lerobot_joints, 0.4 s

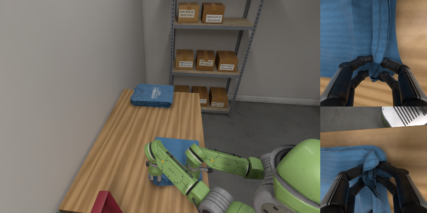R joints -49 4 53 44 127 124 41, 427 139 17, 14 -10 -99, -78 60 -17, 3, tips 19 -10 144, 18 9 143, -18 9 143, -18 -9 143. L joints 14 -11 65 48 47 -117 -11, 534 275 17, 14 -10 -99, -78 60 -17, 2, tips 19 11 144, 18 -8 143, -18 -9 143, -18 9 143. Torso joints 688. Base. Camera 53 537 868, 69 -41 -59, -51 -86 0
{"right_j1.pos": -49.1, "right_j2.pos": 3.8, "right_j3.pos": 52.9, "right_j4.pos": 44.1, "right_j5.pos": 126.7, "right_j6.pos": 124.2, "right_j7.pos": 41.5, "right_grip.pos": 3, "right_thumb_x.pos": 18.7, "right_thumb_y.pos": -9.9, "right_thumb_z.pos": 143.6, "right_index_x.pos": 18.4, "right_index_y.pos": 9.3, "right_index_z.pos": 143.4, "right_middle_x.pos": -18.4, "right_middle_y.pos": 9.3, "right_middle_z.pos": 143.3, "right_ring_x.pos": -18.4, "right_ring_y.pos": -8.5, "right_ring_z.pos": 143.0, "left_j1.pos": 13.7, "left_j2.pos": -10.9, "left_j3.pos": 64.6, "left_j4.pos": 48.0, "left_j5.pos": 46.9, "left_j6.pos": -117.2, "left_j7.pos": -10.9, "left_grip.pos": 2, "left_thumb_x.pos": 18.6, "left_thumb_y.pos": 10.5, "left_thumb_z.pos": 144.2, "left_index_x.pos": 18.4, "left_index_y.pos": -7.9, "left_index_z.pos": 143.0, "left_middle_x.pos": -18.4, "left_middle_y.pos": -8.5, "left_middle_z.pos": 143.2, "left_ring_x.pos": -18.4, "left_ring_y.pos": 9.4, "left_ring_z.pos": 143.2, "t1.pos": 687.7, "forward.pos": 0.0, "left.pos": 0.0, "turn_left.pos": 0.0}

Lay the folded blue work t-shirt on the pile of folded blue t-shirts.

{"right_j1.pos": -48.8, "right_j2.pos": 4.0, "right_j3.pos": 52.5, "right_j4.pos": 43.9, "right_j5.pos": 126.9, "right_j6.pos": 123.9, "right_j7.pos": 41.4, "right_grip.pos": 0, "right_thumb_x.pos": 18.6, "right_thumb_y.pos": 8.8, "right_thumb_z.pos": 133.6, "right_index_x.pos": 18.4, "right_index_y.pos": -18.8, "right_index_z.pos": 127.2, "right_middle_x.pos": -18.4, "right_middle_y.pos": -18.8, "right_middle_z.pos": 127.9, "right_ring_x.pos": -18.4, "right_ring_y.pos": 19.5, "right_ring_z.pos": 127.0, "left_j1.pos": 13.5, "left_j2.pos": -10.3, "left_j3.pos": 64.2, "left_j4.pos": 47.6, "left_j5.pos": 46.8, "left_j6.pos": -116.8, "left_j7.pos": -11.0, "left_grip.pos": 0, "left_thumb_x.pos": 18.0, "left_thumb_y.pos": -9.6, "left_thumb_z.pos": 133.9, "left_index_x.pos": 18.4, "left_index_y.pos": 20.0, "left_index_z.pos": 127.1, "left_middle_x.pos": -18.4, "left_middle_y.pos": 19.5, "left_middle_z.pos": 127.2, "left_ring_x.pos": -18.4, "left_ring_y.pos": -18.3, "left_ring_z.pos": 128.0, "t1.pos": 687.7, "forward.pos": 0.1, "left.pos": -0.1, "turn_left.pos": 0.0}
